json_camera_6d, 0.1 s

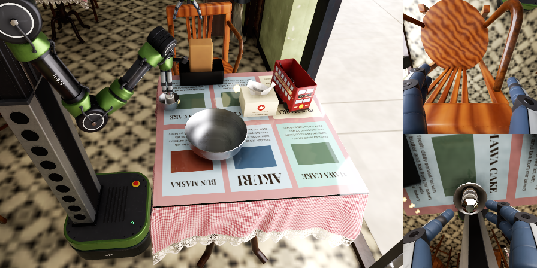R -134 -198 1159, 0 70 72, 7 72 -69, 54, tips 0 -36 146, 12 35 147, -12 35 146. L -79 -670 1652, 0 69 72, -100 5 -5, 126, tips 0 75 145, 12 -74 147, -12 -74 147. Camera 813, 0 -69 -72
{"right": {"position": [-0.134, -0.198, 1.159], "rotation": [0.998, -0.048, 0.048, 0.068, 0.716, -0.694], "gripper": 0.054, "thumb": [0.000, -0.036, 0.146], "index": [0.012, 0.035, 0.147], "middle": [-0.012, 0.035, 0.146]}, "left": {"position": [-0.079, -0.670, 1.652], "rotation": [0.076, 0.719, -0.691, -0.997, 0.052, -0.055], "gripper": 0.126, "thumb": [0.000, 0.075, 0.145], "index": [0.012, -0.074, 0.147], "middle": [-0.012, -0.074, 0.147]}}

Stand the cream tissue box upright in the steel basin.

{"right": {"position": [-0.131, -0.200, 1.158], "rotation": [0.998, -0.048, 0.049, 0.068, 0.716, -0.695], "gripper": 0.056, "thumb": [0.000, -0.038, 0.146], "index": [0.012, 0.037, 0.147], "middle": [-0.012, 0.037, 0.146]}, "left": {"position": [-0.079, -0.670, 1.652], "rotation": [0.076, 0.719, -0.691, -0.997, 0.052, -0.055], "gripper": 0.126, "thumb": [0.000, 0.075, 0.145], "index": [0.012, -0.074, 0.147], "middle": [-0.012, -0.074, 0.147]}}
